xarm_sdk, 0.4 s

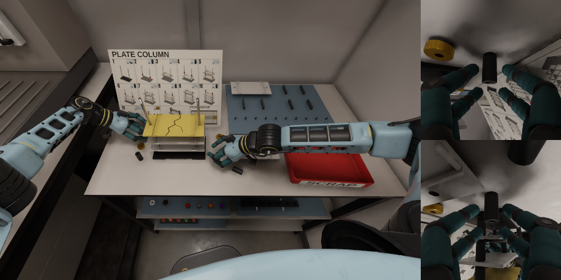R 452 -119 39, 41 55 -72, -80 60 0, 29, tips 18 -22 131, 19 23 132, -19 19 131, -19 -19 130. L 630 130 38, 10 -69 -72, 99 15 0, 29, tips 18 22 131, 19 -23 131, -19 -19 130, -19 19 130. Base. Camera 126 -18 575, 58 -14 -80, -24 -97 0
right.set_servo_cartesian([452.3, -119.1, 39.0, 179.8, 43.7, -126.9])
right.set_gripper_position(219)
right.move_thumb(18.5, -22.4, 131.1)
right.move_index(18.6, 22.6, 131.6)
right.move_middle(-18.6, 19.1, 130.7)
right.move_ring(-18.6, -18.9, 130.5)
left.set_servo_cartesian([629.7, 130.2, 37.6, -179.8, 43.9, 98.5])
left.set_gripper_position(221)
left.move_thumb(18.5, 22.0, 130.9)
left.move_index(18.6, -23.2, 131.0)
left.move_middle(-18.6, -18.9, 130.2)
left.move_ring(-18.6, 18.9, 130.1)
base.move(0.0, 0.0, 0.0)

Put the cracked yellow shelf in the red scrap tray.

right.set_servo_cartesian([450.9, -121.0, 45.5, 179.8, 43.7, -126.9])
right.set_gripper_position(210)
right.move_thumb(18.5, -22.1, 131.1)
right.move_index(18.6, 21.6, 130.6)
right.move_middle(-18.6, 21.8, 130.9)
right.move_ring(-18.6, -21.9, 131.2)
left.set_servo_cartesian([629.6, 130.5, 40.8, -179.8, 43.9, 98.5])
left.set_gripper_position(214)
left.move_thumb(18.5, 22.5, 130.9)
left.move_index(18.6, -22.0, 131.0)
left.move_middle(-18.6, -21.3, 130.6)
left.move_ring(-18.6, 21.8, 130.9)
base.move(0.1, 0.0, 0.0)
